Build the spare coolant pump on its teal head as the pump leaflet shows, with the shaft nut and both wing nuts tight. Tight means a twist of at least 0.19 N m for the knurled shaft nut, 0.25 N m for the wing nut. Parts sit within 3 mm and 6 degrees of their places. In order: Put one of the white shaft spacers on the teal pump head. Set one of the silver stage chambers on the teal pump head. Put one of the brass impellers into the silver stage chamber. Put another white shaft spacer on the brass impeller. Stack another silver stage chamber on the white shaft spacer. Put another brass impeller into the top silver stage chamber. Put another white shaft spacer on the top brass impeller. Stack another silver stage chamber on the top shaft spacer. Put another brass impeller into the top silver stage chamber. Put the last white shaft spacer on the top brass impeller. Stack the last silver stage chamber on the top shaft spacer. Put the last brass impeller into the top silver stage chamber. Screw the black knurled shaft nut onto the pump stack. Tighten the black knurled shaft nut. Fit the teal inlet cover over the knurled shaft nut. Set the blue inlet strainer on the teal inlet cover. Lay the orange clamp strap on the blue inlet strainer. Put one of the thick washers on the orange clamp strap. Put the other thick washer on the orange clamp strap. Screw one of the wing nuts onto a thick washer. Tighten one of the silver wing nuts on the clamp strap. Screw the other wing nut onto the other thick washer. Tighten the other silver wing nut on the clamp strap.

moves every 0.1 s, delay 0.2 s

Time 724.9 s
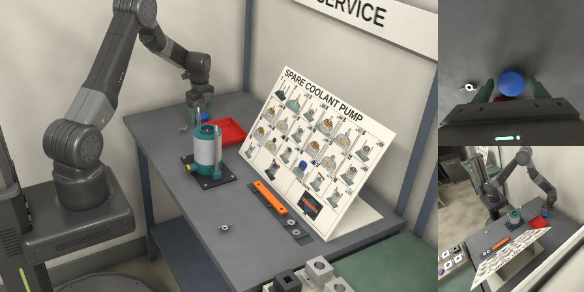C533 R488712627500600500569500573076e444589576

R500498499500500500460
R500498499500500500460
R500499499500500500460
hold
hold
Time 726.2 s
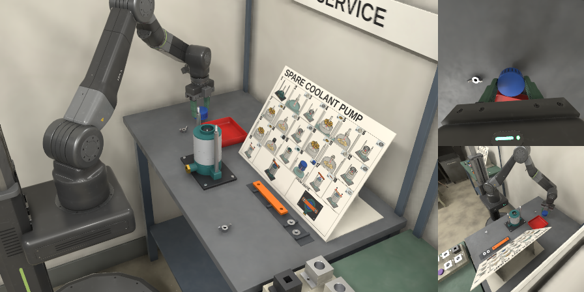C533 R488700623500600500569500573056e441581569

R503457466
R503459464499500500500
R503462462
R505465460
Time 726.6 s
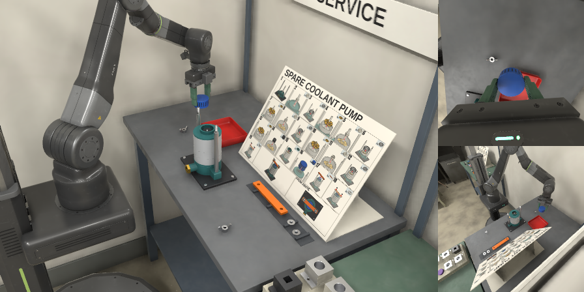C533 R489681609500600500569500573056e437569554

R505465457
R504466456
R504467455
R505470454
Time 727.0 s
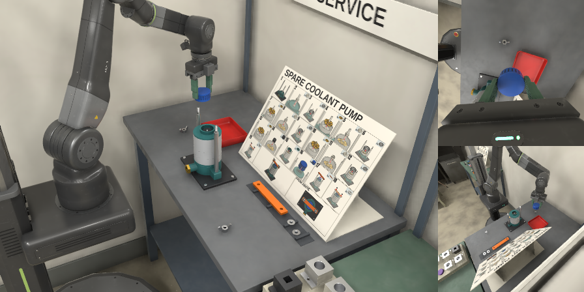C533 R491666592500600500569500573056e432560538

R506475452
R506480450
R506486449
R505494448
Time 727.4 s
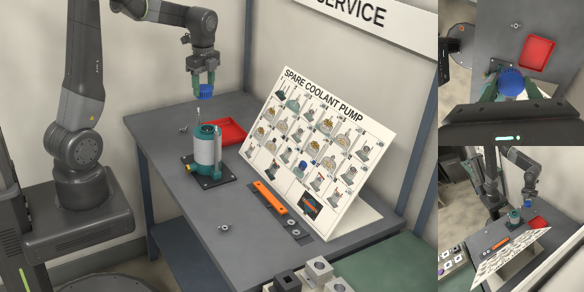C533 R493656571500600500569500573056e426554523

R504510452
R503524459
R502529474
R501526487
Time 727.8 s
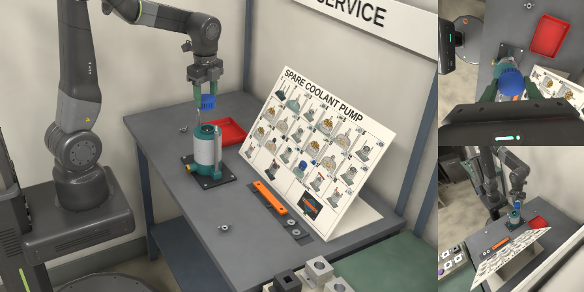C533 R495659551500600500569500573056e424553516

R500518496
R500510499
R500505500
hold
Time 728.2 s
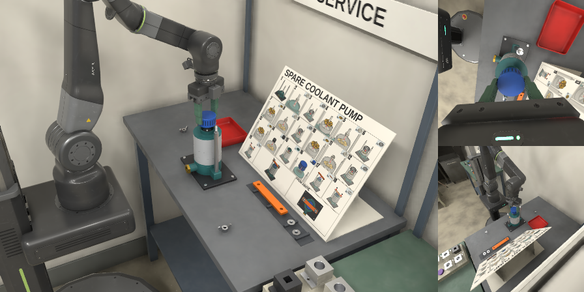C533 R496667548500600500569500573056e428554517

R499500500
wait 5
R500500500
hold
R499500500
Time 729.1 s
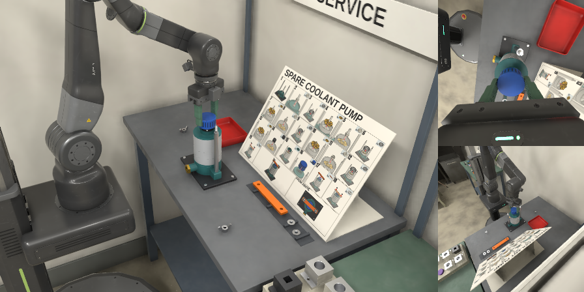C533 R496668548500600500569500573056e428554518

hold
hold
R500503500
R500507499
R499510499
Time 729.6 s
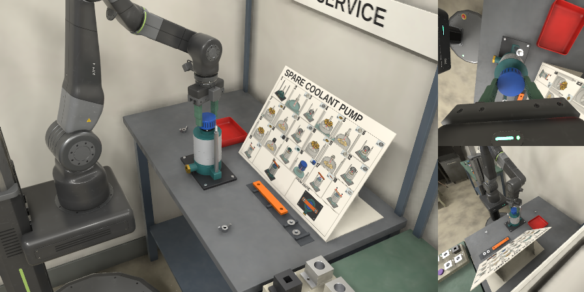C533 R496669548500600500569500573056e428554518

R499510499
R499509500
R499507500
hold
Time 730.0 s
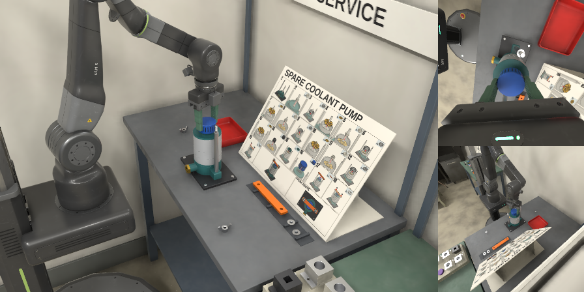C533 R495673548500600500569500573056e431555520

hold
R500501500500500500514
hold
hold
hold
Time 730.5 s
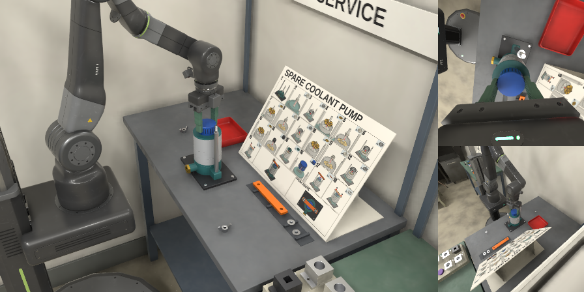C533 R495674548500600500569500573056e431555520

R499498499
R499491499
R500484497
R506480486500501500500
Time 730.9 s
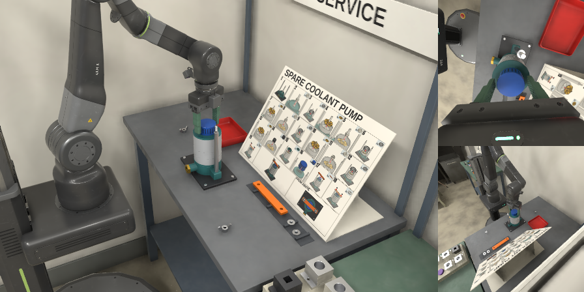C533 R495673548500600500569500573070e431555520

R513482472500502500500
R522495463500505500500
R529510459500507500500
R533520460500508500500
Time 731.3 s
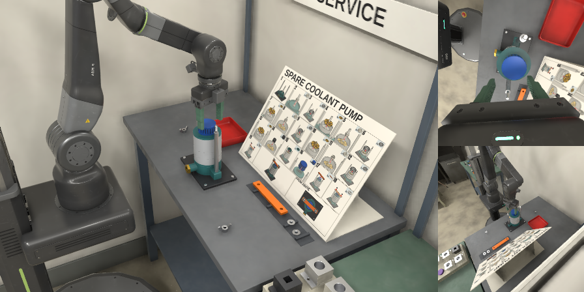C533 R501667538500600500571500570070e430554515

R535523463500509500500
R537525467499509499500
R539527470499509499500
R541529474500509500500
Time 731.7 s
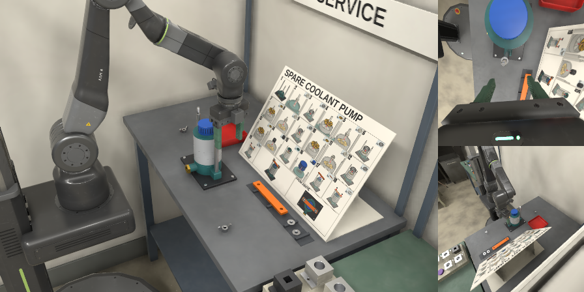C533 R516676521500600500580500560070e445558515

R542531477500509500500
R540534481499508499500
R536535486499507499500
R527532492500505499500
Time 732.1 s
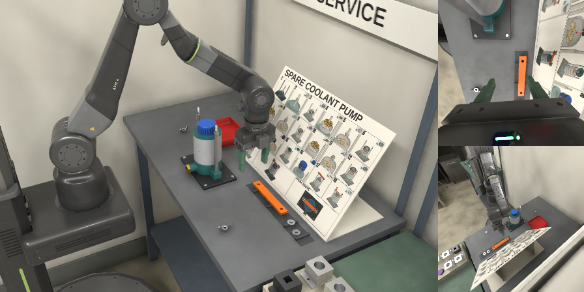C533 R534690511499600500587500549070e466569514

R518526496500503499500
R508518499
R503511500
R500505500
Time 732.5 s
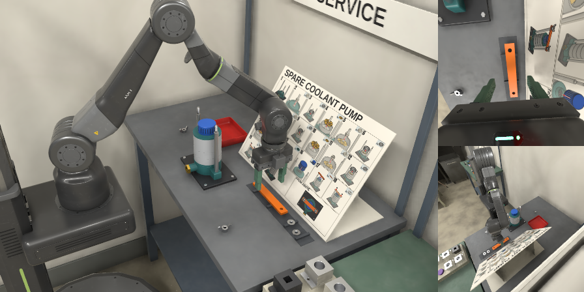C533 R543702508500600500589500545070e477578514

R499502500
hold
hold
hold
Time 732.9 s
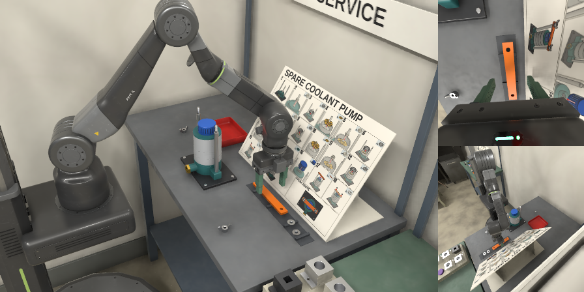C533 R543703508500600500589500545070e478579514

hold
hold
hold
R498499500
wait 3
R499500500500500500472
R499502500
R499503500
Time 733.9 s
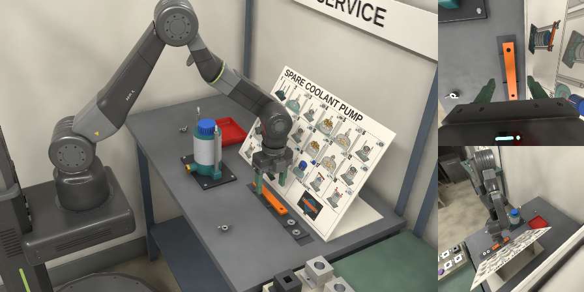C533 R543703508500600500589500545070e478579514

R498504500
R498505500
R498507500
R499511500
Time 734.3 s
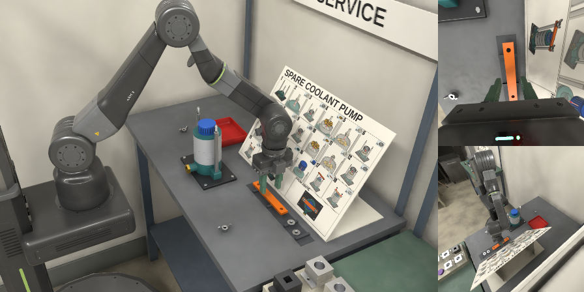C533 R543705508500600500589500545042e479579514

R500515500
R500513500
R499508500
hold
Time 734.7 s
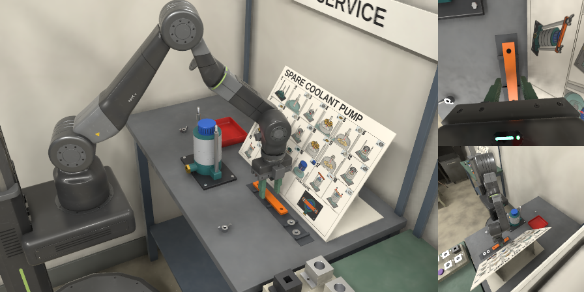C533 R543711508500600500589500545042e482583515

hold
hold
R499500500500500500460
R499500500500500500460
R499499500500500500460
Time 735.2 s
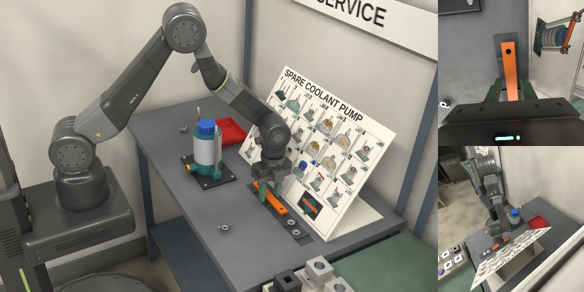C533 R543712508500600500589500545042e483583515

hold
R499499501500500499475
hold
R499495500500500500500
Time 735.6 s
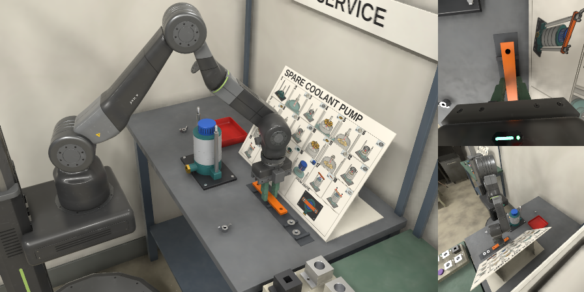C533 R543712508500600500589500545023e483583515

R499487500
R497474502
R493461506
R488454511
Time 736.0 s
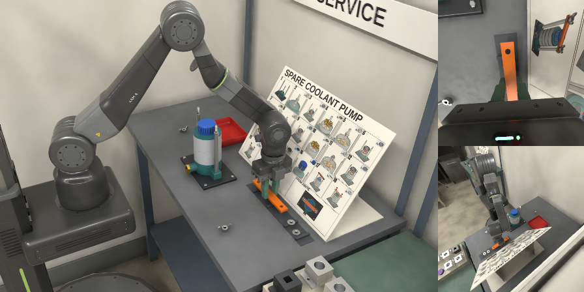C533 R542707509500600500589500545023e479580514

R482452515
R477454518
R472457520
R470460523
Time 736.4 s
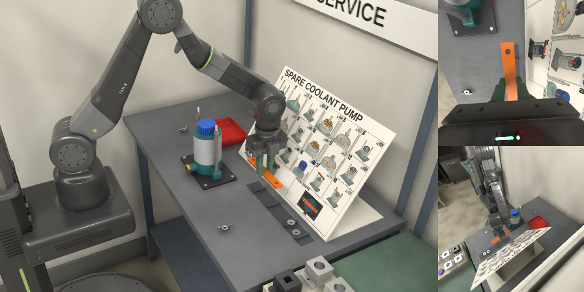C533 R536687515501600500589500545023e464568515

R469461525
R468464526
R467467527
R465470528
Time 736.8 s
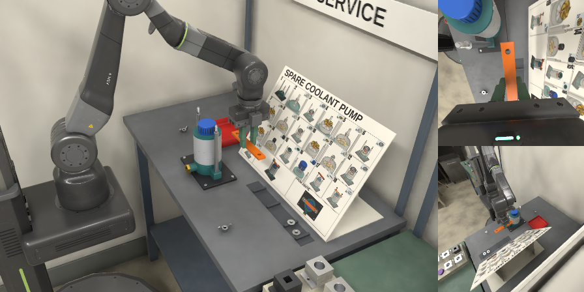C533 R523670525501600500589500545023e446559516

R463472530
R462477532
R461483534
R466493530
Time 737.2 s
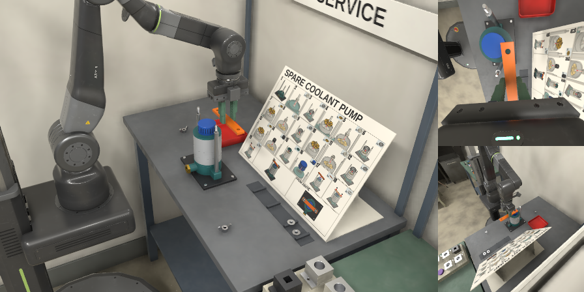C533 R507658538501600500589500545023e430554515

R474505521
R485512511
R494511504
R499507500
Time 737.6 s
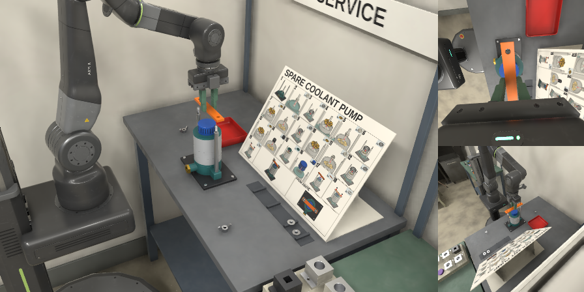C533 R496659548500600500589500545023e424552515

hold
R499501499
hold
hold
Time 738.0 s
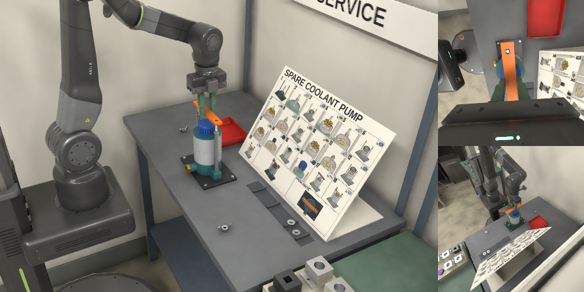C533 R496661548500600500589500545023e425553515

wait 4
R500500499
hold
hold
hold
R499502499
R499506499
R499509499
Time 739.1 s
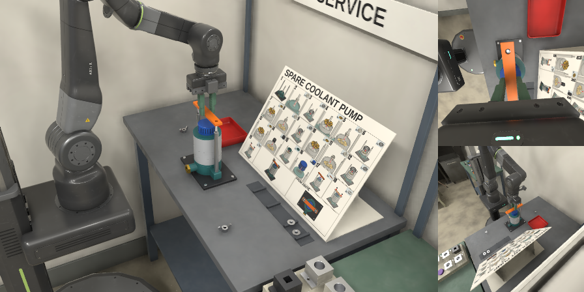C533 R496662548500600500589500545023e425553516

R499510499
R499510499
R499509499
R500508499
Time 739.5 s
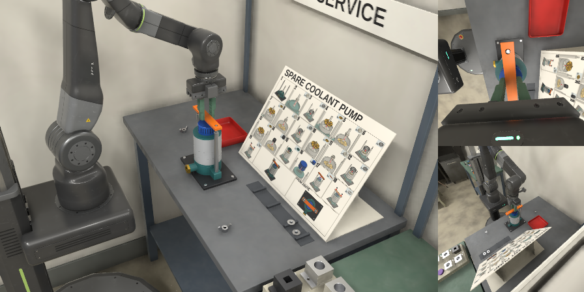C533 R495666548500600500589500545023e427553517

R500506499
hold
R499500500
hold
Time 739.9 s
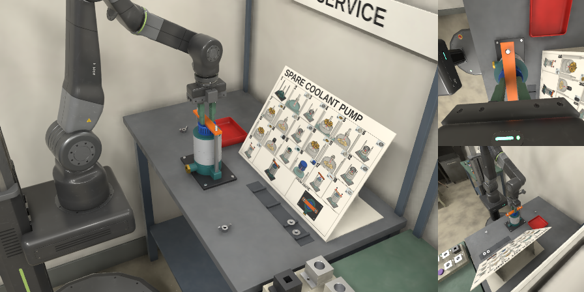C533 R496669548500600500589500545023e428554518

hold
R499500499500500500514
R500500499500500500513
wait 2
R499498500
R499492500
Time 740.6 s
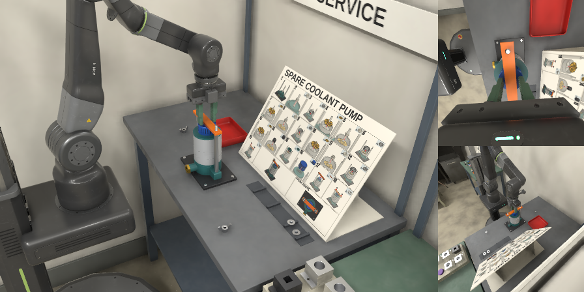C533 R496669547500600500589500545037e429554518

R501485499
R508477491
R516473481
R524482471
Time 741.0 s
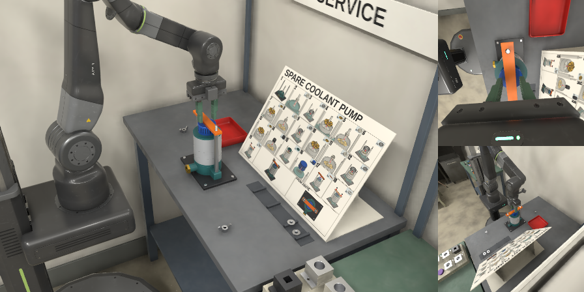C533 R496665547500600500589500545036e426553516

R530495464
R534506462
R535512463
R535517463
